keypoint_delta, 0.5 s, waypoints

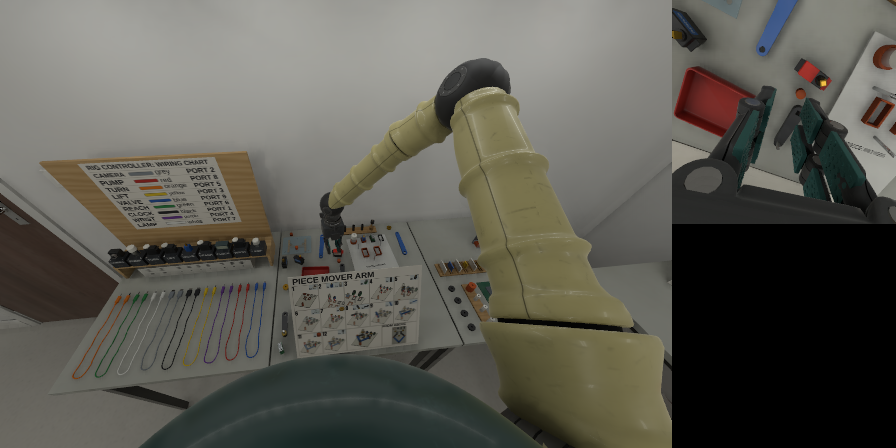R -14 734 601, 0 100 0, 97 0 25, 28. Base. Head -5 45. Camera 857, 0 71 71, 100 0 0

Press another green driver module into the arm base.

R387503423495499497503500503 B500500500
